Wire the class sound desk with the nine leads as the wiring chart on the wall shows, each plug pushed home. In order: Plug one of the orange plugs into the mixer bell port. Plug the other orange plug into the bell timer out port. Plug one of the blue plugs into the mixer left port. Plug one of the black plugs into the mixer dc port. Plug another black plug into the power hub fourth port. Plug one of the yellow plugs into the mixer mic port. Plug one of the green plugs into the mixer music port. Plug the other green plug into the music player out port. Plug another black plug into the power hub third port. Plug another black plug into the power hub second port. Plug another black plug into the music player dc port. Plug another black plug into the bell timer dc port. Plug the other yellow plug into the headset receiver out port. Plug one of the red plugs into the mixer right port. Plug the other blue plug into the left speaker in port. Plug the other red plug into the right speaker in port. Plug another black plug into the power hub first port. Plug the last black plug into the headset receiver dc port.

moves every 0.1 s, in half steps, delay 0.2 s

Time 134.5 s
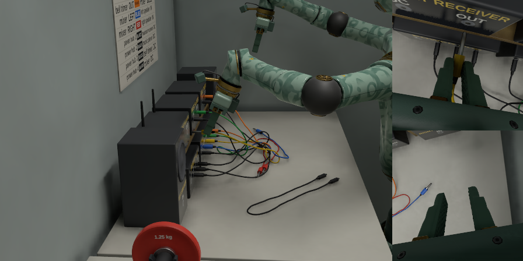C517 R555581769474596504514500599030e634559772 L505614619457590506514500599012e572574558

hold
L499498502
L496500503e499492502
L492500503
L490498502
L493500501
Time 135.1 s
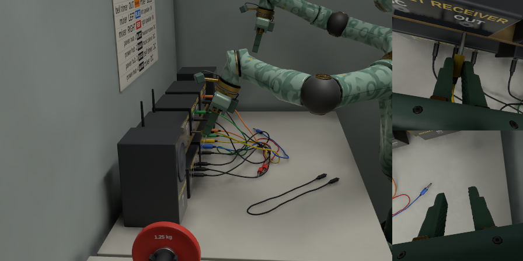C517 R555581769474596504514500599030e634559772 L504614619457590506514500599012e571573558

L493500501
L490498502
L490498502
L490498502
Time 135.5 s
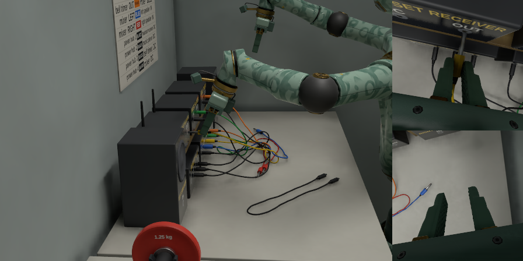C517 R555581769474596504514500599030e634559772 L502614619457590506514500599012e570573560

L490498502
L492498503
L492498503
L490498502
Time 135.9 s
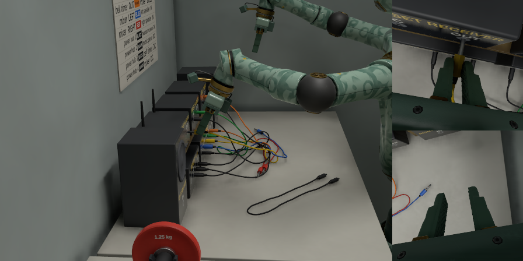C517 R554581769474596504514500599030e634559772 L499614620457590506514500599012e569573561

L487498503
L487498503
L488498501
L487498503
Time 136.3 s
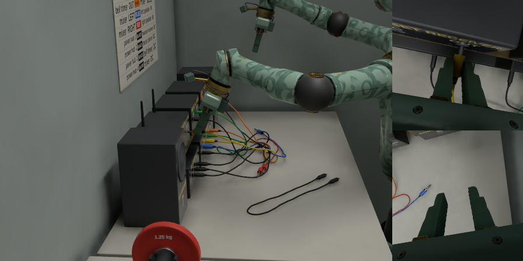C517 R555581769474596504514500599030e634559772 L497614620457590506514500599012e568573562

L485498504
L483498503
L483498503
L483498503
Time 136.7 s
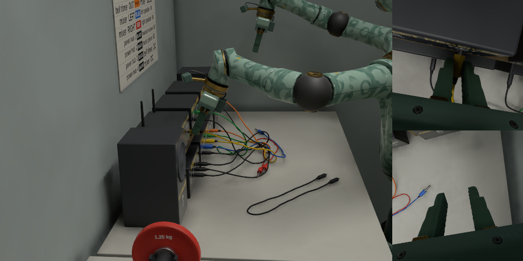C517 R555581769474596504514500599030e634559772 L496614620458590506514500599012e567573564

L485498504
hold
L488498501500500504500
hold
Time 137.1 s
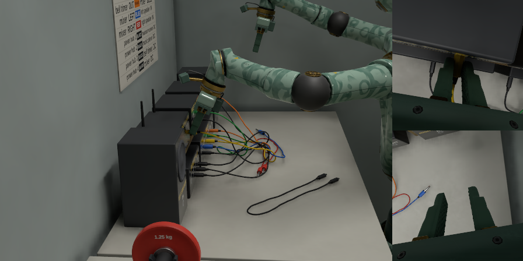C517 R555581769474596504514500599030e634559772 L494614620458591506514500599012e566573565

hold
L495498502
L500498500501500503518
L502498501501500503500
hold
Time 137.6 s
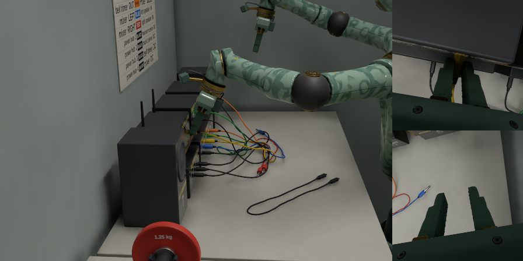C517 R555581769474596504514500599030e634559772 L494614620458590505514501599012e566573565

hold
L503496499
L513482497
L522460495
